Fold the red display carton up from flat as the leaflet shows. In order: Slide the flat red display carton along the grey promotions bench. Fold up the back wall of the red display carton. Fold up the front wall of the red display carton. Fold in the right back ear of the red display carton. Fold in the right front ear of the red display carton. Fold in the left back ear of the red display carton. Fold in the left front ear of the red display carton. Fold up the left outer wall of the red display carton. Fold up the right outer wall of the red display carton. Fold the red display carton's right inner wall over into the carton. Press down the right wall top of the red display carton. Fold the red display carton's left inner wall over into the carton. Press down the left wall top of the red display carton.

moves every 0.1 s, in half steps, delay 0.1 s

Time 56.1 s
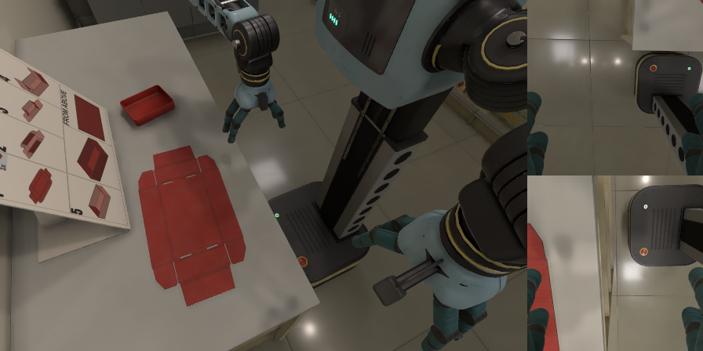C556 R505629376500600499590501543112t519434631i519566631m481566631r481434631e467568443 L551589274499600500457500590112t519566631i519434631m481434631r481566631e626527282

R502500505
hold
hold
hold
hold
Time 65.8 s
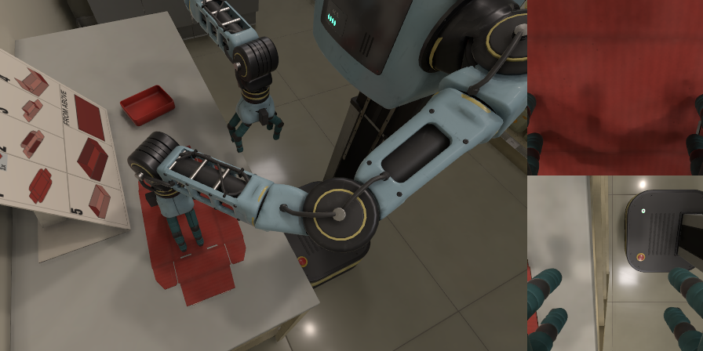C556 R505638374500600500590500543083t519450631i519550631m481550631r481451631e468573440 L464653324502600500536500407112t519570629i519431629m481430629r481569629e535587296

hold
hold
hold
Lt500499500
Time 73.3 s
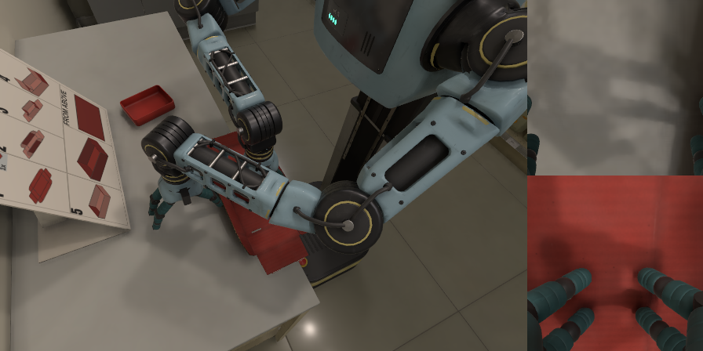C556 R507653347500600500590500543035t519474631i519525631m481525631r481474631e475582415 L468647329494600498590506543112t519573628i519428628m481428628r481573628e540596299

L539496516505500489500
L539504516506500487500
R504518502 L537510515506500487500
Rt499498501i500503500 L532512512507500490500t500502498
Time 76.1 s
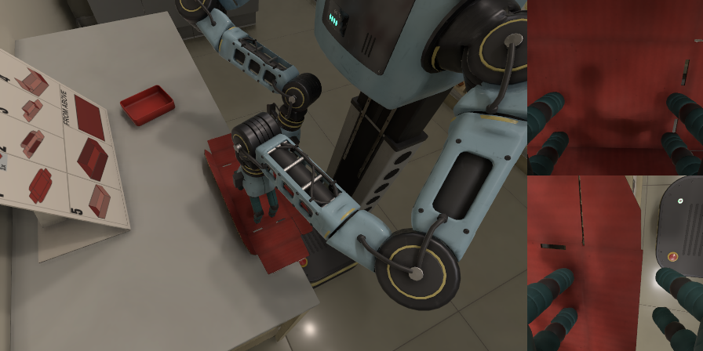C556 R516656368476596489587526542064t519460631i519540631m481540631r481459631e474584423 L505652335501600500543500410080t519548631i519452631m481452631r481548631e558594281

L504526502
L504514502
hold
Lr500499500
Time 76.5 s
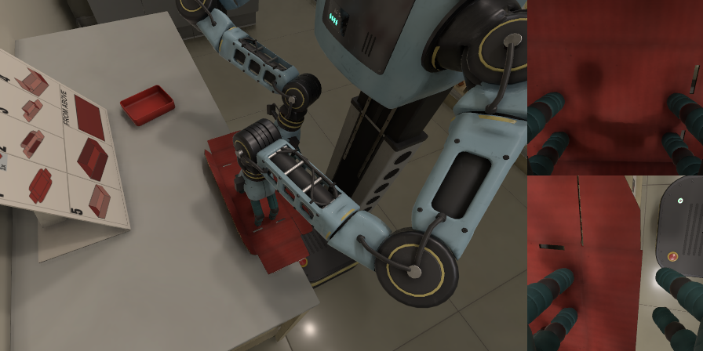C556 R516656368476596489587526542064t519460631i519540631m481540631r481459631e474584423 L505653335501600500543500410080t519548631i519452631m481452631r481549631e559594281

hold
hold
R491500496500502500500 Lt500499500
R482500492500504500500
R476500489
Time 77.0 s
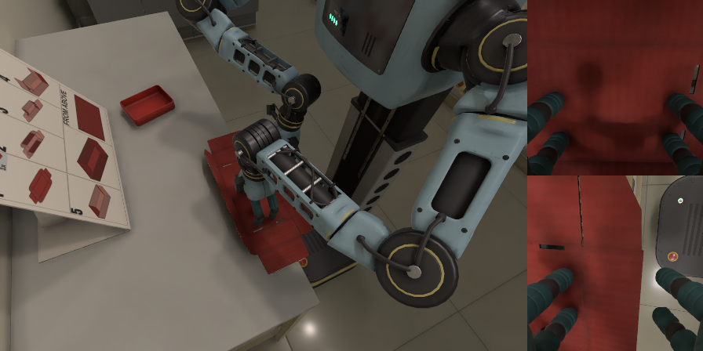C556 R515656368476596489587526542064t519460631i519540631m481540631r481459631e473583423 L505654335501600501543500410080t519548631i519452631m481452631r481549631e559594281

R478498490
R484494492
R490486493 Lt500499501i500499501
R494478495m500499500
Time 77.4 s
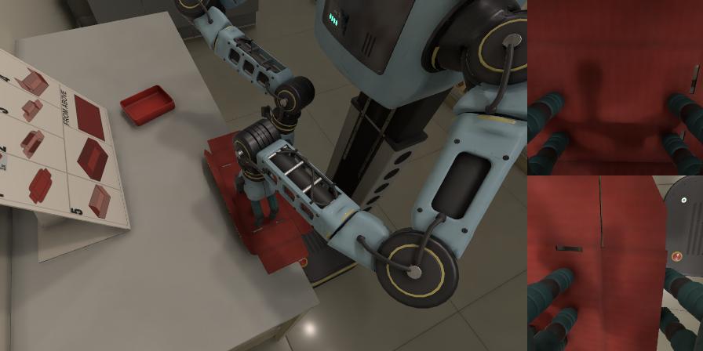C556 R512656366476597490588526541065t519460631i519541631m481542631r481459631e473582424 L505654335501600501543500410080t519548631i519452631m481452631r481549631e559594281

R494472493 Lm500499501
R492470494i500496500m500496500 Lr500498501
R490468493
R484468492499500502500i500495500m500495500 Lm500499500
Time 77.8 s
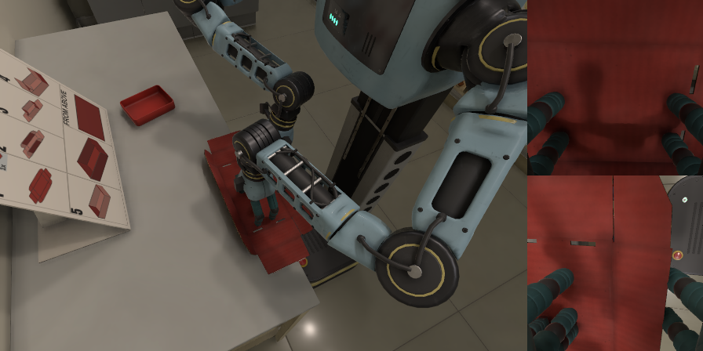C556 R511651365476596489587526541067t519460631i519543631m481543631r481459631e472580424 L505653335501600501543500410080t519548631i519452631m481452631r481548631e559594281

R480468491498500504500i500494500m500494500
R475470488497500507500i500494500m500494500
R468472483496500509500i500494500m500494500 Li500498500r500498500
R462480482495500511500i500494500m500494500 Lt500499500
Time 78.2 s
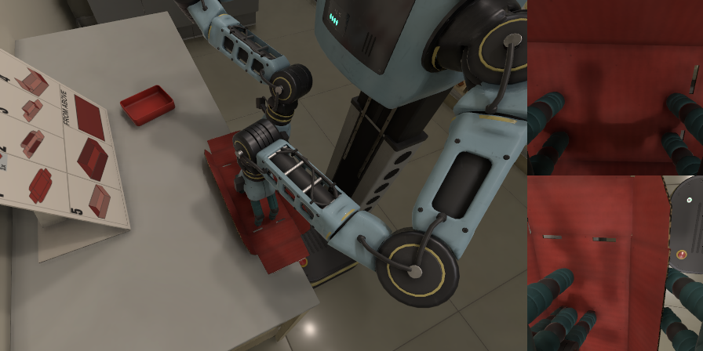C556 R508646364474596488587529541065t519460631i519541631m481541631r481459631e470577424 L505653335501600501543500410080t519548631i519452631m481452631r481548631e559594281

R457488483495502511500
R459494483495502511500
R465500484495500511500
R473502487 Li500499500
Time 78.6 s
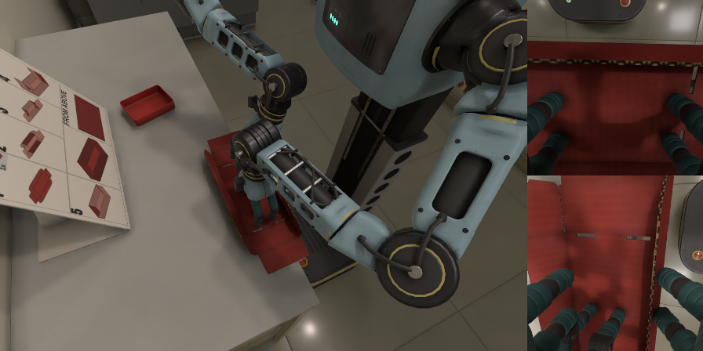C556 R501644360468594486585535539064t519460631i519540631m481540631r481459631e469575424 L505653335501600501543500410080t519548631i519452631m481452631r481548631e559594281

R482502492498500504500
R496498500501502498500
R510490507503500495500
R519482511506500487500 Lr500499500
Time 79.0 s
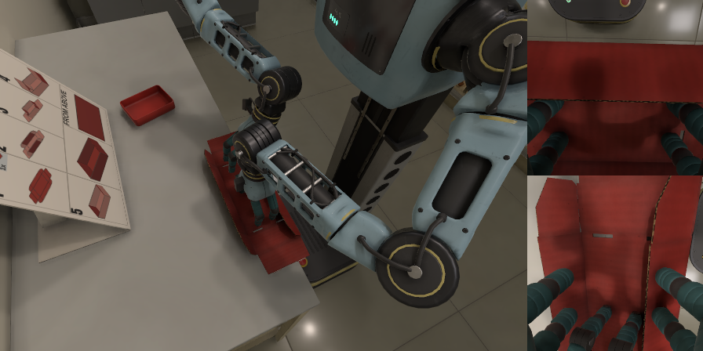C556 R499644359467593485585536539063t519460631i519539631m481539631r481459631e469574425 L505653335501600501543500410080t519548631i519452631m481452631r481548631e559594281

R520474509509500480500t500494500i500504501m500504501r500495500
R512470508513500473500t500482500i500519501m500519501r500483500
R501470507515500467500t500474499i500535497m500535497r500472498 Li500499500
R490470517517500464500t500466490i500546484m500548483r500464490
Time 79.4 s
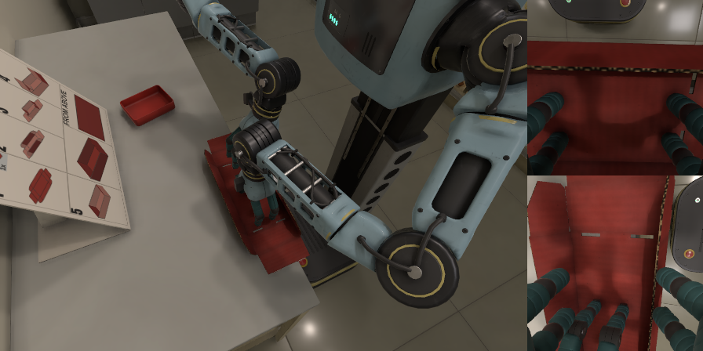C556 R501640361479597491588523541084t519448632i519548633m481549633r481450632e468572427 L505653335501600501543500410080t518548631i519452631m481452631r481548631e559594281

R479474532517500464500t500469486m500536483r500467486
R456490557513500473500i500519488m500519488
R438510577506500483500m500505496 Lr500499501
R435524580 Lt500500501
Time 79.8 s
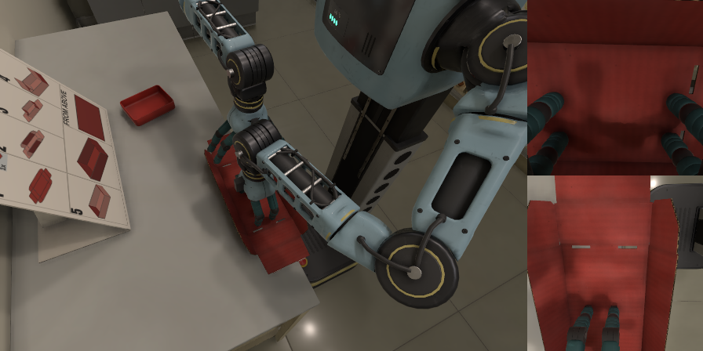C556 R497636368498600500591502542112t519414619i519587618m481588618r481415620e467569439 L505653335501600501543500410080t519548631i519452631m481452631r481548631e559594281

R446528565
R467520538
Lt500499500
Lm500499500r500498500
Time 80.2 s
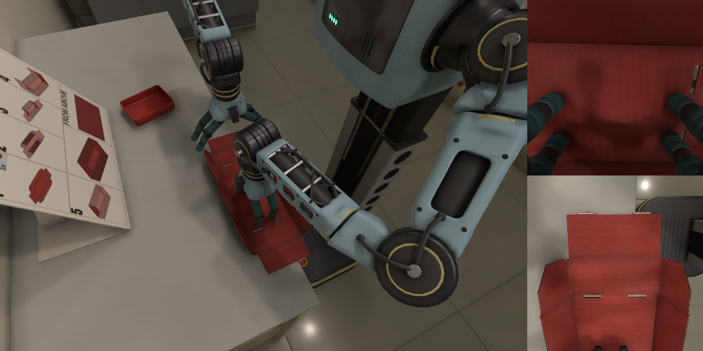C556 R488641378500600500591500542112t519412618i519588618m481588618r481412618e468569450 L505653335501600500543500410080t518549631i519453631m481452631r481549631e559594281

hold
Li500498500r500498500
R499502502
R497518507
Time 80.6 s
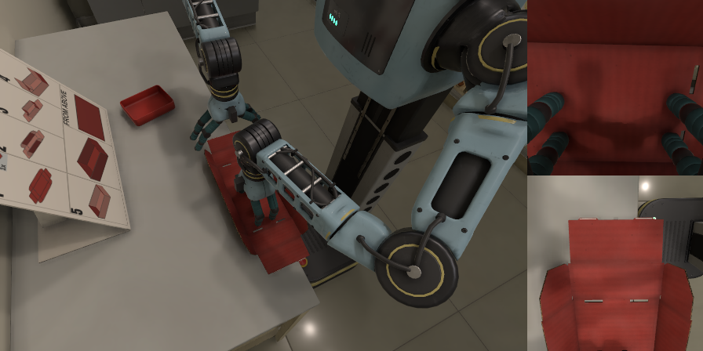C556 R488641378500600500591500542112t519412618i519588618m481588618r481412618e468569450 L505653335501600500543500410080t518548631i519452631m481452631r481548631e559594281

R493538515 Lm500499500
R491562520
R495574526
R516562527e508518510
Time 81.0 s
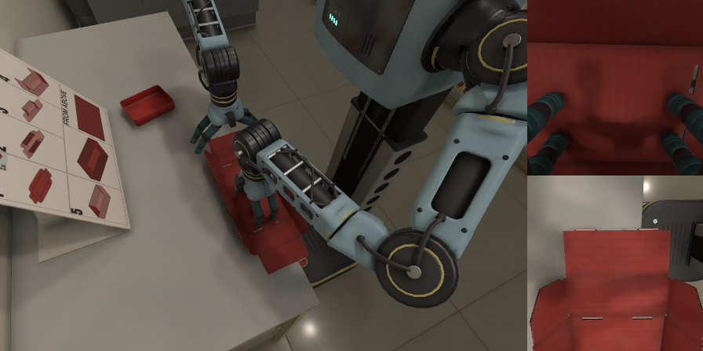C556 R486650381500600500591500542112t519412618i519588618m481588618r481412618e469572452 L505653335501600500543500410080t518548631i519452631m481452631r481548631e559594281

R540536527
R560512519
R568506509r500503502
R567506493503498497500r500505503
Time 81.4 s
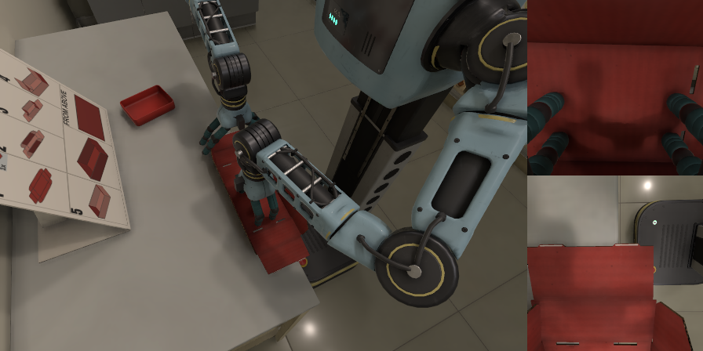C556 R494654385499600499591502542112t519412618i519588618m481588618r481410617e470574453 L505653335501600500543500410080t518548631i519452631m481452631r481548631e559594281

R557502478
R545498465r500502501 Lt501499500
R533498456
R518498451
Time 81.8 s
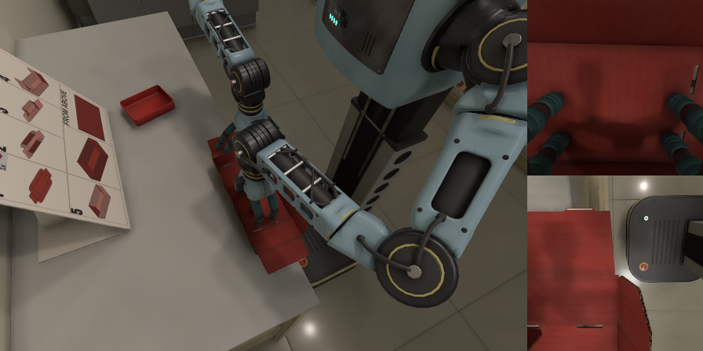C556 R503654380499600500591501542112t519412618i519588618m481588618r481415619e470578445 L505653335501600500543500410080t519548631i519452631m481452631r481548631e559594281

R501498450r500499499 Lr500497500
R485498456r500498499 Lr500497501
R476498467 Lt500499501
R482498501r500497498
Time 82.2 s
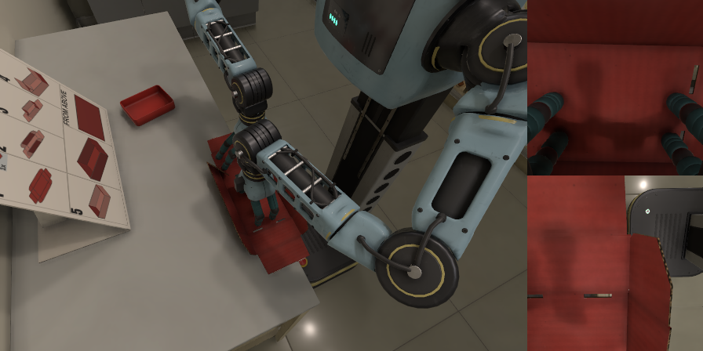C556 R502654372500600501591500542112t519412618i519588618m481588618r481414619e470579438 L505653335501600500543500410080t519548631i519452631m481452631r481548631e559594281

R493498534 Lr500498501
R482498553
R462498555
R435502541 Lm500500501
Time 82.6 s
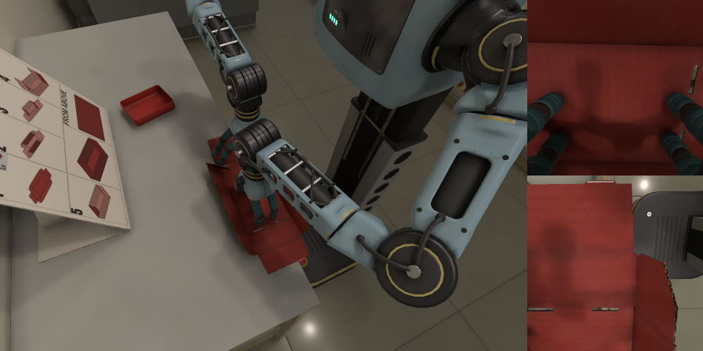C556 R498654378499600500591501542112t519412618i519588618m481588618r481413618e470577446 L505653335501600500543499410080t519548631i519452631m481452631r481548631e559594281

R420504525
R415502503 Lt500499500i500498501
R421500486
R435498470
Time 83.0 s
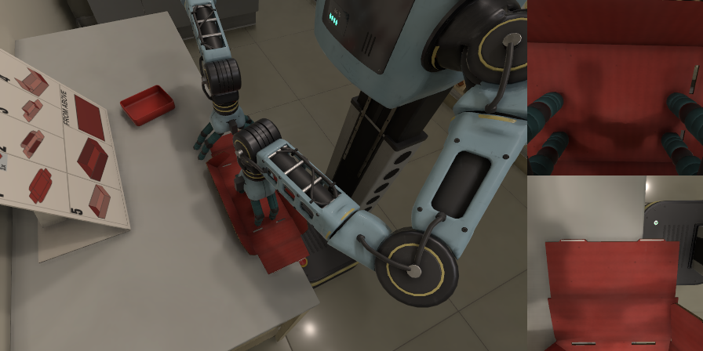C556 R484654380500600500591500542112t519412618i519588618m481589617r481413618e470574451 L505653335501600500543500410081t519548631i519451631m481452631r481548631e559594281

R449498459 Li500499500
R463498452m500498501
R479500451
R495500449 Lr500497500
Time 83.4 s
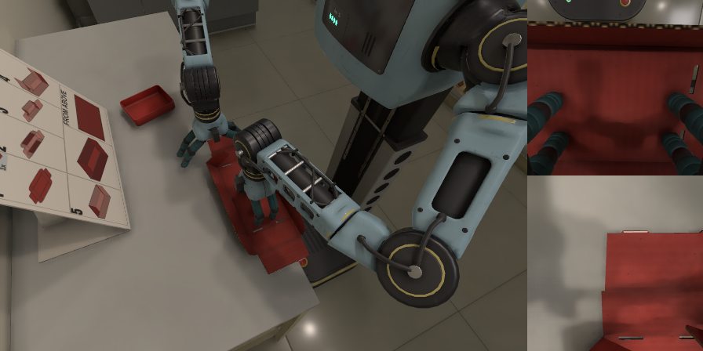C556 R476654373500600500591500543112t519412618i519588618m481587618r481413618e469574444 L505653335501600500543500410081t519548631i519451631m481452631r481548631e559594281

R510498450
R525498456e499504453 Li500499500m500499500
R538498465 Li500501500
R547500480 Li500501500
